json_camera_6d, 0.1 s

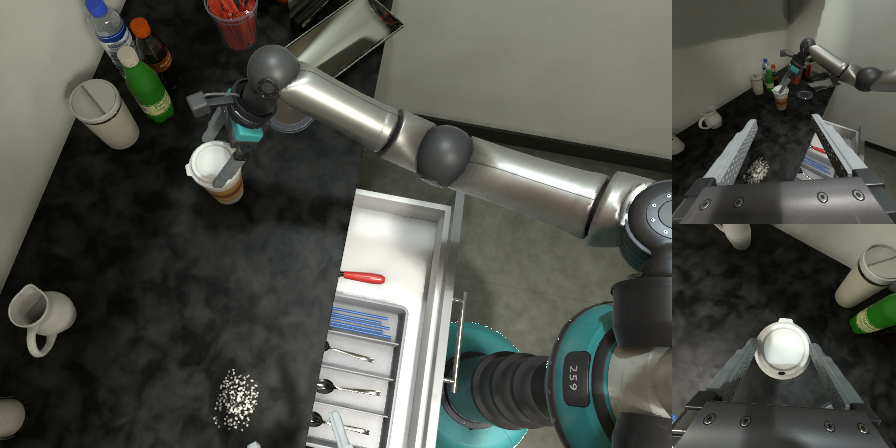R -206 -111 810, -54 41 74, -28 -91 30, 78. L -42 230 510, -31 -74 60, 94 -34 7, 80. Camera 1015, 2 -32 -95
{"right": {"position": [-0.206, -0.111, 0.810], "rotation": [-0.797, 0.046, -0.603, -0.280, -0.912, 0.301], "gripper": 0.078}, "left": {"position": [-0.042, 0.230, 0.510], "rotation": [-0.157, -0.585, -0.796, 0.937, -0.342, 0.067], "gripper": 0.080}}

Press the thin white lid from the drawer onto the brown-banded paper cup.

{"right": {"position": [-0.206, -0.112, 0.810], "rotation": [-0.797, 0.045, -0.603, -0.279, -0.912, 0.301], "gripper": 0.060}, "left": {"position": [-0.042, 0.230, 0.510], "rotation": [-0.157, -0.585, -0.796, 0.937, -0.342, 0.067], "gripper": 0.080}}
